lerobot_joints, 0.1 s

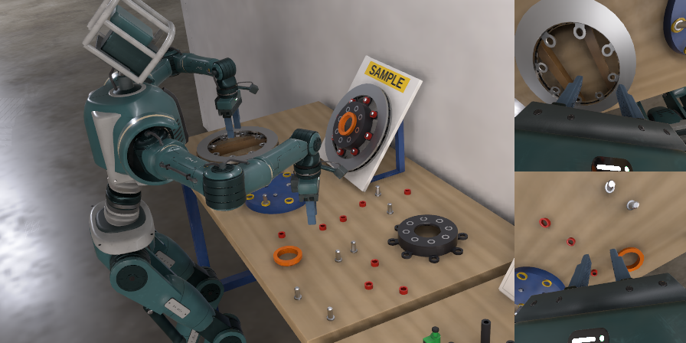R joints 102 75 -106 114 -88 84 -117, 393 -351 89, -1 1 -100, -42 -91 -1, 36. L joints 89 60 -84 129 -87 94 -144, 350 213 127, 1 0 -100, -55 -84 0, 62. Torso joints 377. Base. Camera -75 -1711 968, 22 86 -45, 94 -30 -13
{"right_j1.pos": 101.7, "right_j2.pos": 74.9, "right_j3.pos": -106.2, "right_j4.pos": 113.7, "right_j5.pos": -88.5, "right_j6.pos": 84.2, "right_j7.pos": -116.5, "right_grip.pos": 32, "left_j1.pos": 89.2, "left_j2.pos": 59.6, "left_j3.pos": -84.1, "left_j4.pos": 128.7, "left_j5.pos": -87.5, "left_j6.pos": 94.1, "left_j7.pos": -143.9, "left_grip.pos": 57, "t1.pos": 376.6, "forward.pos": 0.0, "left.pos": 0.0, "turn_left.pos": 0.0}

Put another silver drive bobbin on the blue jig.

{"right_j1.pos": 100.7, "right_j2.pos": 77.5, "right_j3.pos": -105.2, "right_j4.pos": 105.7, "right_j5.pos": -88.6, "right_j6.pos": 85.0, "right_j7.pos": -127.0, "right_grip.pos": 32, "left_j1.pos": 89.2, "left_j2.pos": 59.5, "left_j3.pos": -84.1, "left_j4.pos": 128.7, "left_j5.pos": -87.5, "left_j6.pos": 94.1, "left_j7.pos": -143.9, "left_grip.pos": 57, "t1.pos": 376.6, "forward.pos": -0.2, "left.pos": -0.1, "turn_left.pos": 0.0}
